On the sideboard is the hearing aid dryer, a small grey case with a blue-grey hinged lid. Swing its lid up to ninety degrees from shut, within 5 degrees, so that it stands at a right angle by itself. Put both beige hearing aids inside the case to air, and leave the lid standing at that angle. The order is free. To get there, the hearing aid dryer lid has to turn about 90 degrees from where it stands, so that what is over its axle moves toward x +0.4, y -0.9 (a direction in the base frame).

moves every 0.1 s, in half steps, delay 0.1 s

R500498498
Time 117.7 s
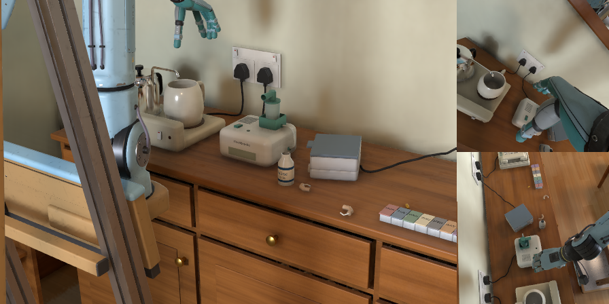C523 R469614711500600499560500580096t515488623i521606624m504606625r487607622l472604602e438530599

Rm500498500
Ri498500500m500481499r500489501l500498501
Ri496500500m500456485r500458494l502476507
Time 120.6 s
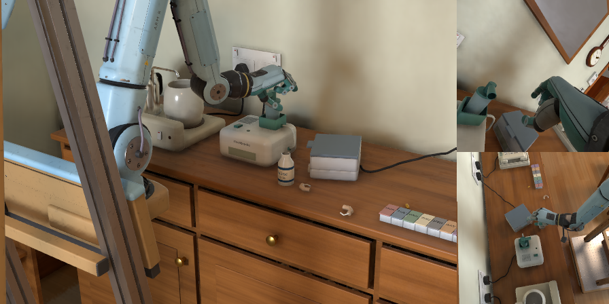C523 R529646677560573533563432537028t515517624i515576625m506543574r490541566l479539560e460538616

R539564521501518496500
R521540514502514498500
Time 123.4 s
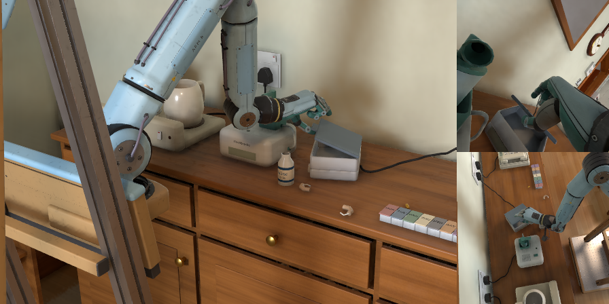C523 R550661680563573526567432529028t515517624i515576625m506543574r490541566l479539560e492556623

R560422484498500509500
R570432483496500509500t499501500e484466436
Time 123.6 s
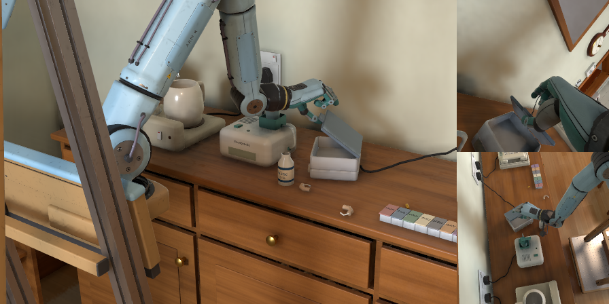C523 R555654679562575526568433530028t515517624i515576625m506543574r490541566l479539560e488551617

R575440479496500509500e503480430
R575452479e523492430
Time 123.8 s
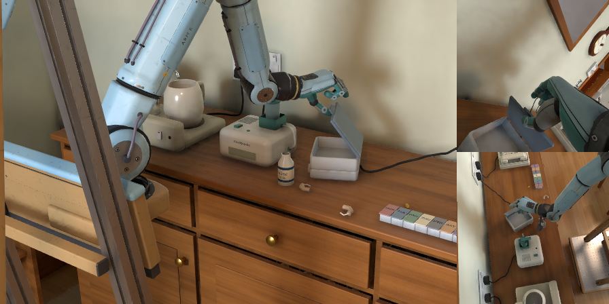C523 R561648677559577525570436531028t515517624i515576625m506543574r490541566l479539560e485547612

R570462481499500504500e530502435
R559476487499500504500e535508447
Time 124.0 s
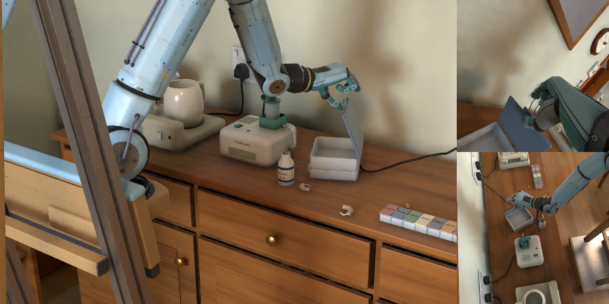C523 R568644675558578524571437531028t515517624i515576625m506543574r490541566l479539560e487546606

R547484489e533510457
R533490492e523508471
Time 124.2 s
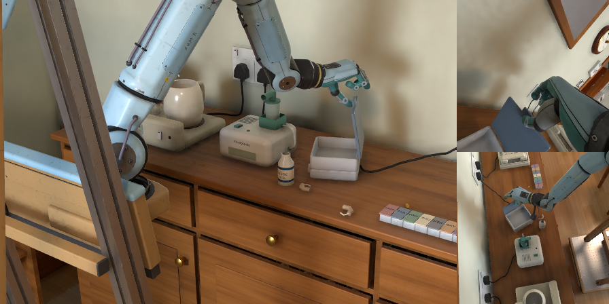C523 R573643674557579523572439531028t515517624i515576625m506543574r490541566l479539560e490547601

R523494494500498502500
hold
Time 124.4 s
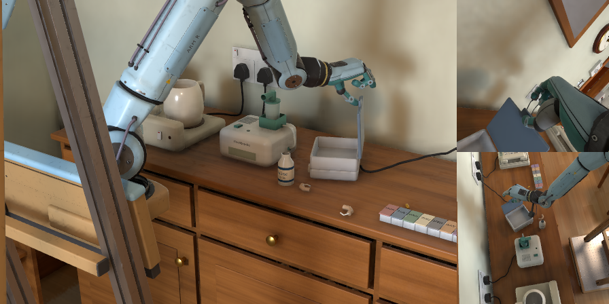C523 R576642674556579523573439532028t515517624i515576625m506543574r490541566l479539560e492548598

R506496497
R500496498500500500500
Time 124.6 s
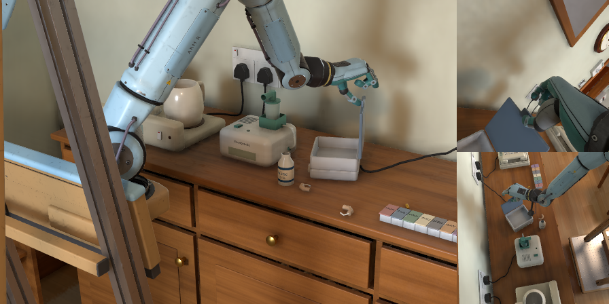C523 R577642673556580524573440532027t515517624i515576625m506543574r490541566l479539560e493548597

hold
hold
R490480502
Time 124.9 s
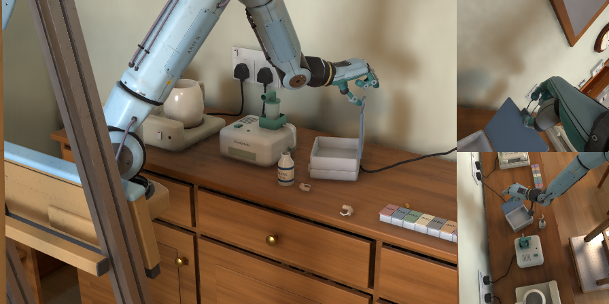C523 R577642673556580524573440532027t515517624i515576625m506543574r490541566l479539560e493548597

R484464499
R475454486499504504500
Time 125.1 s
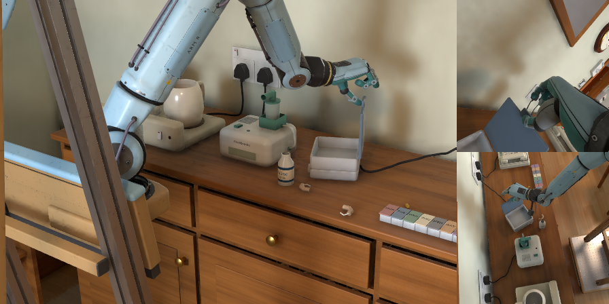C523 R577642673556580523573440532027t515517624i515576625m506543574r490541566l479539560e492548597

R471462467496508511500
R465488435493512518500
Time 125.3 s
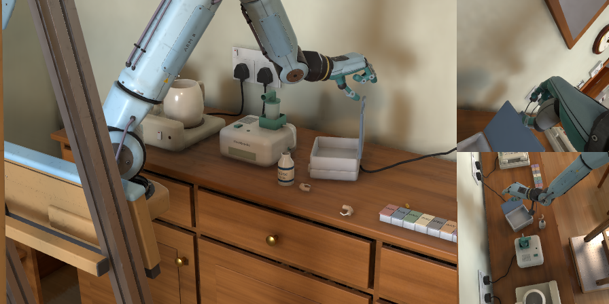C523 R575638673555580523573440532027t514517624i515576625m506543574r490541566l479539560e488545596

R458514410492516522500
R459536392490518524500
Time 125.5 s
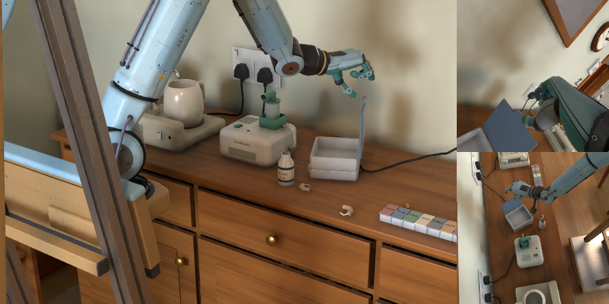C523 R573636669552583520577444530027t514517624i515576625m506543574r490541566l479539560e483542594

R462546389491520528500
R468556388490522531500
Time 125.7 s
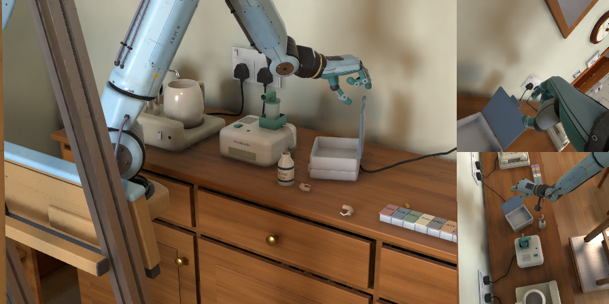C523 R569639659547587516582450527027t514517624i515576625m506543574r490541566l479539560e479539592

R471564392490524534500
R476574397493524536500
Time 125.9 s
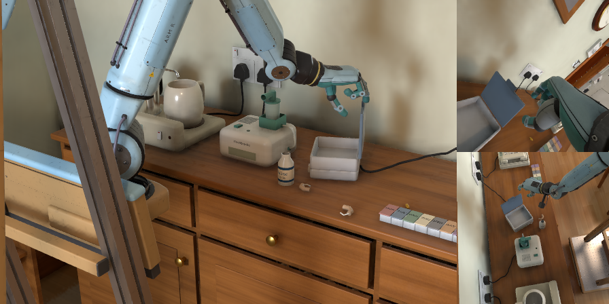C523 R566644650540591510588458523027t514517624i515576625m506543574r490541566l479539560e476538590

R483580399493524536500t501500500
R487588401495524538500
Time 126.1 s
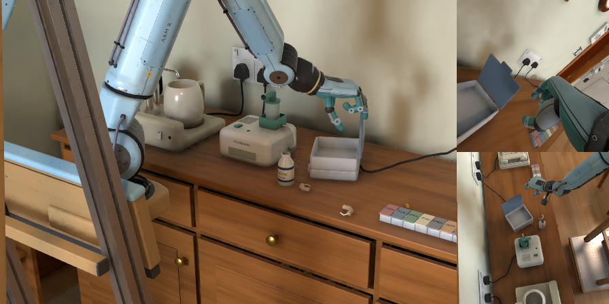C523 R563650640531595506593468518027t514517624i515576625m506543574r490541566l479539560e475537589

R489588402495524536500
R487584401498522533500
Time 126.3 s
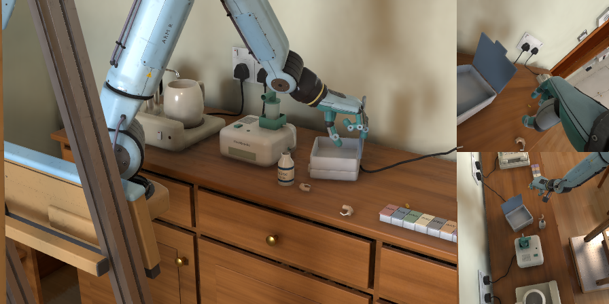C523 R561658632521598502597479511027t515517624i515576625m506543574r490541566l479539560e478538589

R486574403497520527500
R484556416498516521500
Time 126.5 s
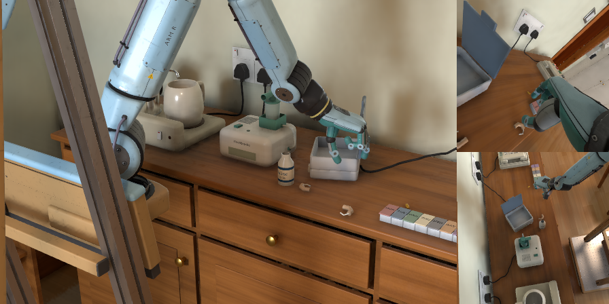C523 R560666623511599500599489505027t515517624i515576625m506543574r490541566l479539560e481540588

R486540436499510515500
R489520461500506508500
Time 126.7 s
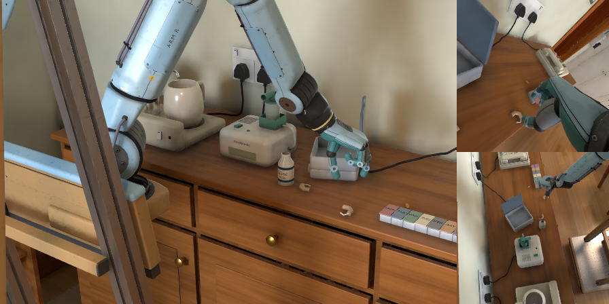C523 R559671615504600500600496499027t515517624i515576625m506543574r490541566l479539560e484541586

hold
R497500494
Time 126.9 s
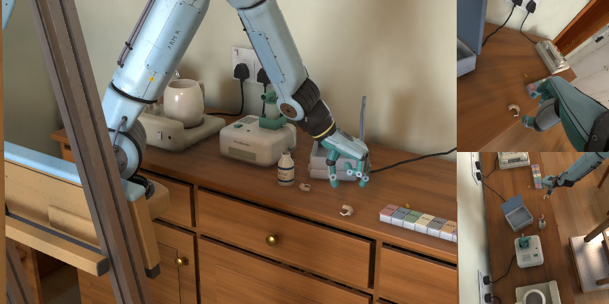C523 R558674611500600500600500497027t515517624i515576625m506543574r490541566l479539560e485542584

R498498498
hold
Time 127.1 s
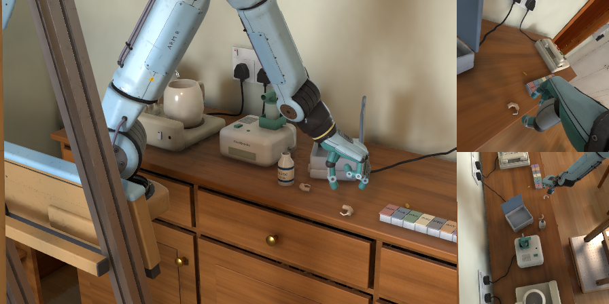C523 R557674610500600500600500497027t515517624i515576625m506543574r490541566l479539560e485542584

R498502502
R499520515500502500500
R501544526500504500500e546528518
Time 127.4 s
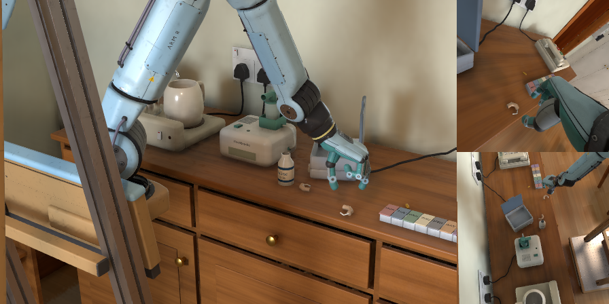C523 R557674610500600499600500497027t515517624i515576625m506543574r490541566l479539560e485542584

R501566526500506500500
R499574516500504500500
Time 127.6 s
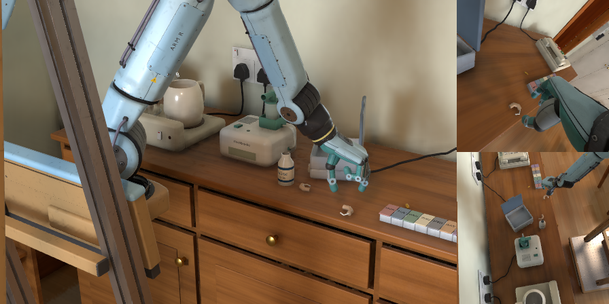C523 R557678612500600500600500496027t515517624i515576625m506543574r490541566l479539560e489544585

R497564507
R496546503t500502500i500499500
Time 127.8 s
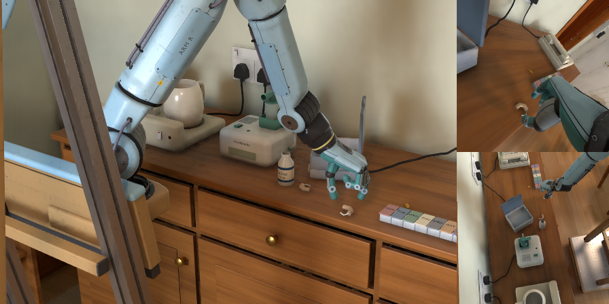C523 R558684614499600499600501494027t515517624i515576625m506543574r490541566l479539560e495548586

R498526500t500505500i500495500
R498512500t500508500i500492500
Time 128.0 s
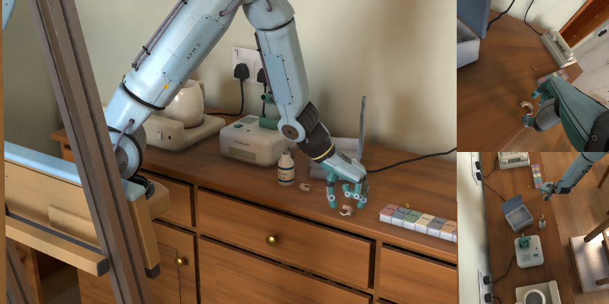C523 R558689614499600499600501494027t515518624i515576625m506543574r490541566l479539560e500552586

Rt500510500i500490500
Rt500511500i501489500
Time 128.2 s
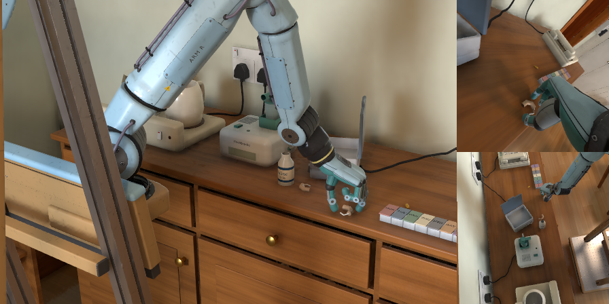C523 R558691614499600500600501494021t515522624i515572625m506543574r490541566l479539560e501553585

Rt500501500i500498500
Rt500507498i501492498m500500498r500500498l500500498
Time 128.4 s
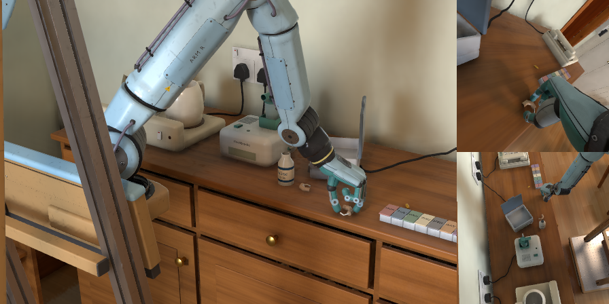C523 R558691614499600500600501494013t515527625i515567626m506543574r490541566l479539560e501553585

R496492501t501514495i502485495m500500497r500500497l501500497
R496482501t502519494i503482494m500500497
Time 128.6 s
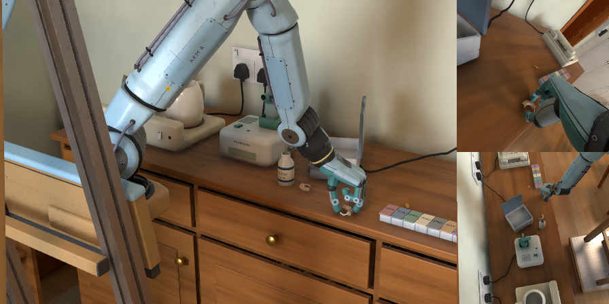C523 R558691615499600500600501494013t515527625i515567625m506543574r490541566l478539559e501553585

R498466498m500500497r500500497l501501497
R500452498t502519494i503481494m500500497r500500497
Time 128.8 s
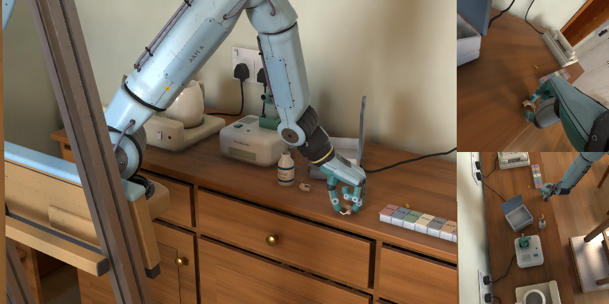C523 R557690615499600500600501494011t515528624i516566625m506543572r490541564l479539557e500552585

R500432500i502481494m500500497l500500498
R498418502m500500497r500500497l500500498
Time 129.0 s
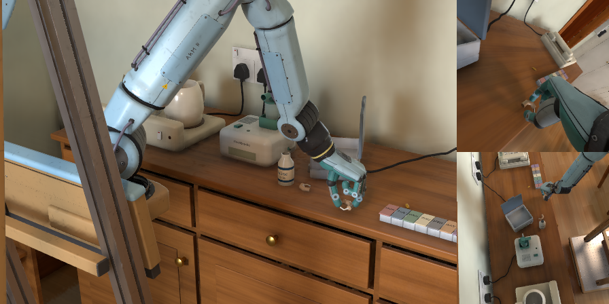C523 R558687614499600500600501494011t515528624i517566625m506543570r490541562l479540556e497550586

R496418503
R494434501m500500497r500500497l500501498
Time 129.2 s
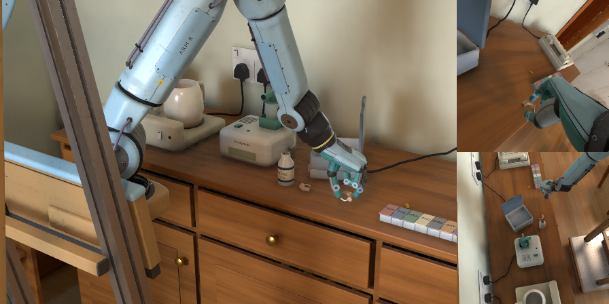C523 R558680615500600500600500494011t515528624i516566625m506543568r490540560l479540555e491546587

R496458501
Rm500500497r499501498l500501498
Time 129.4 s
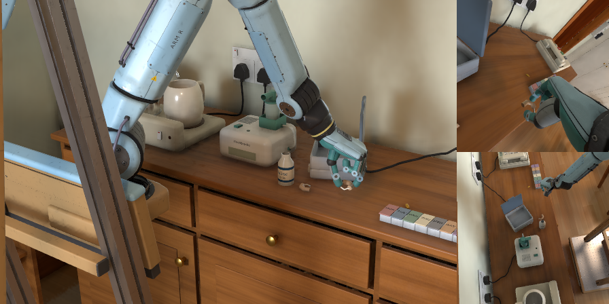C523 R557674615500600500600500494011t515529624i516566625m506543566r491540559l479540553e485542588

hold
hold
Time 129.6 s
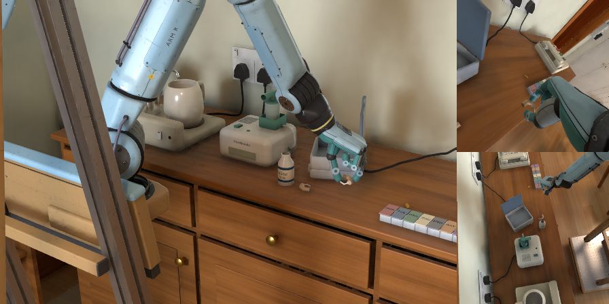C523 R557671615500600500600500494011t515529624i516566625m506543565r490541558l479541552e483541588

R494498522m500502499r500501499l500501499
R489496549
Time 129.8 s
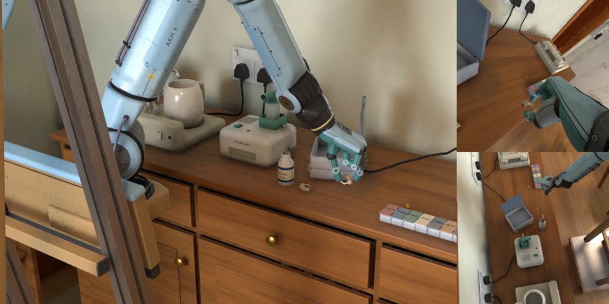C523 R557671615499600500600501494011t515529624i516566625m506543563r490541557l478541551e483541588

R486492586
R487490611
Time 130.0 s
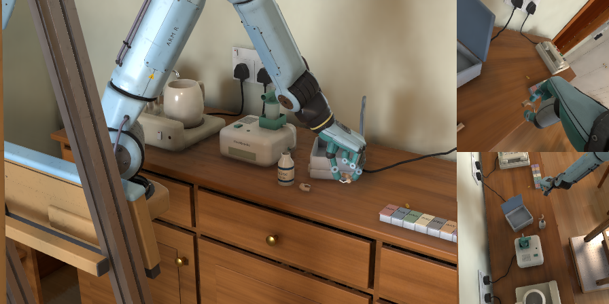C523 R557671618499600500600501494012t515529624i516566625m506545563r490542556l478542551e483541590

R486490627500498500500
R487492633
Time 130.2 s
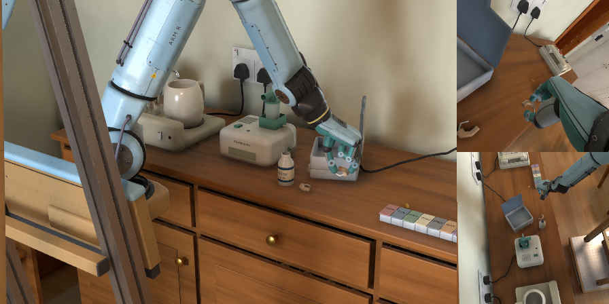C523 R556671627500600500600500494012t515529624i516566625m506545563r490542556l478542551e483542594

R489494634
R491496636
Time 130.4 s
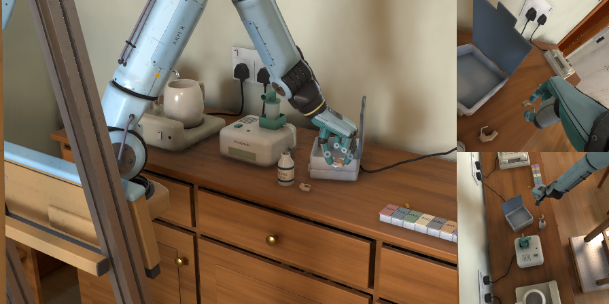C523 R555670638500600500600500494012t515529624i516566625m506545563r490542556l478542551e484543598

R497504635
R504516626
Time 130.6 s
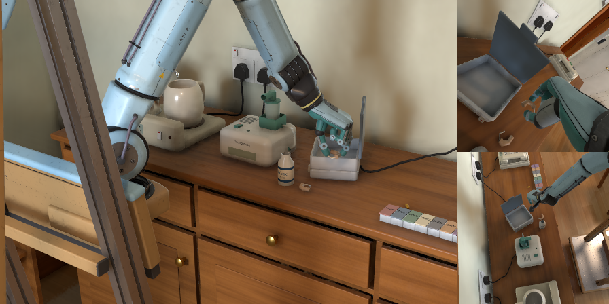C523 R554670650499600499600501495012t515529624i516566625m506545563r490542556l478542551e486545603

R509538592
R512556551502498500500
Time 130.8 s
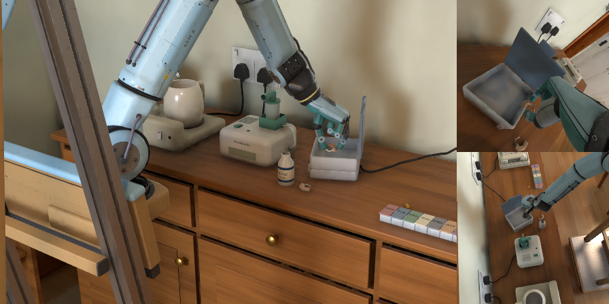C523 R555671661499600499600501495012t515529624i516566625m506545563r490542556l478542551e489549609

R509558517
R503546506t502514496i501485495r500501500
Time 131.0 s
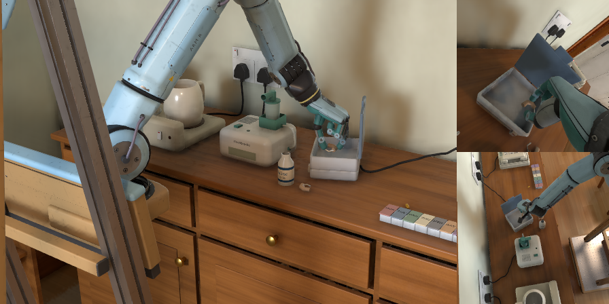C523 R556675667499600499600501495012t515529624i516566625m506545563r490542556l478542551e493553614

R498528500t501505499i501495499
Rt500499500i501500500r500499500
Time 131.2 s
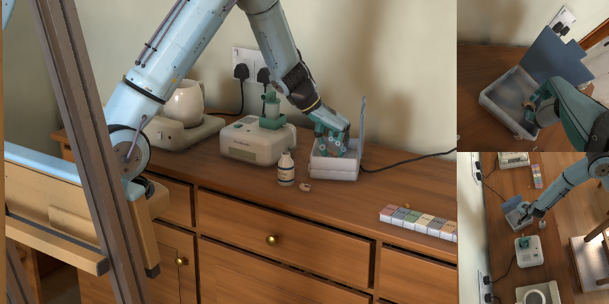C523 R556680668499600500600501495012t516528624i515566625m506545563r490542556l478542551e495556616

R498504498i501501500r500499500
hold
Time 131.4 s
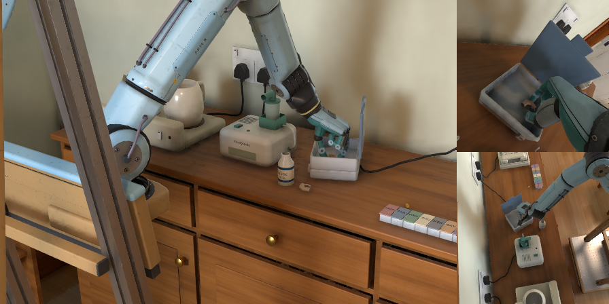C523 R556682668499600500600501495014t516527624i516567625m506545563r490542556l478542551e496556617

R498498500t500499500i500501500
Rt500497500i500503500
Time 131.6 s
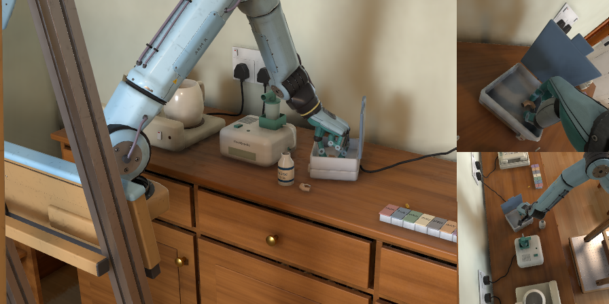C523 R556682668499600500600501495015t516527624i516568625m506545563r490542556l478542551e496557617

Rt500496500i500504500
Ri500502500m500499502r500500502l500499501
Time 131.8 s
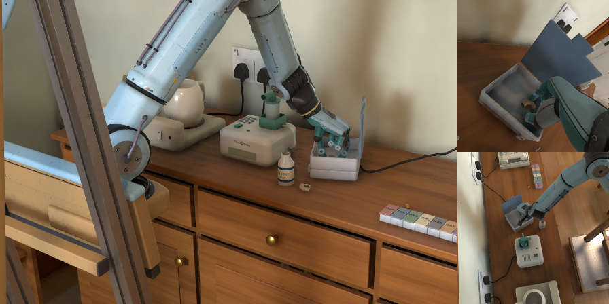C523 R556682668499600500600501495016t516526624i516569625m506545563r490542556l478542551e496557617

R498490498i499501500m500498506r500500504l500498504
R498472498t499499500m500498507r500499503l501497504
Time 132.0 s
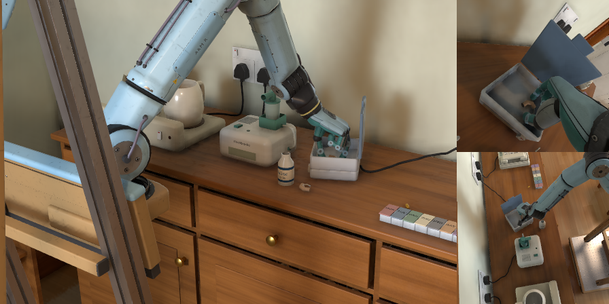C523 R556682668499600500600501495020t516523624i516571625m506545563r490542557l478542551e496557617

R490452492500498500500t499498500i499502500m500499507r500499506l501499505
R479438474500494500500m500500505
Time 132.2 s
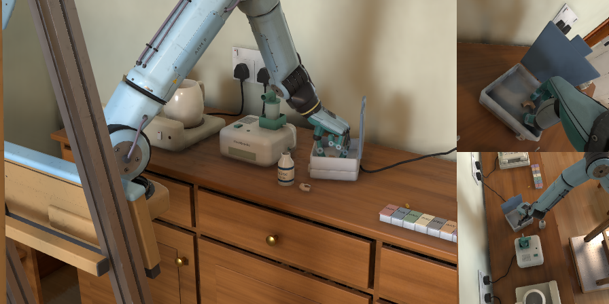C523 R556681668499600500600501495020t516523624i515571625m506543568r490541560l478540554e495556616

R460440451500488500500t500497500i500503500m500500502r500500504l500500503e449446447
R441462426500482500500m500500502e446444441
